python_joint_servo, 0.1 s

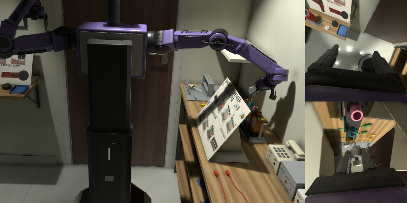R joints 50 115 42 45 65 -112 -99, 27 -759 209, 66 25 -71, -36 93 0, 31. L joints 106 124 125 138 -21 -138 -102, 257 449 453, 41 14 -90, 19 -98 -7, 94. Torso joints 829. Base. Camera -1521 -147 828, 91 -4 -41, -2 -100 5
right.servo_j([0.874, 2.004, 0.732, 0.782, 1.140, -1.946, -1.732])
right.gripper.move(0.031)
left.servo_j([1.858, 2.158, 2.190, 2.414, -0.363, -2.401, -1.780])
left.gripper.move(0.094)
torso.move(0.829)
base.move(0.000, 0.000, 0.000)

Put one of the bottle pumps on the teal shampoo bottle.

right.servo_j([1.100, 1.933, 0.498, 0.697, 1.144, -1.912, -1.774])
right.gripper.move(0.000)
left.servo_j([1.859, 2.158, 2.189, 2.414, -0.364, -2.401, -1.781])
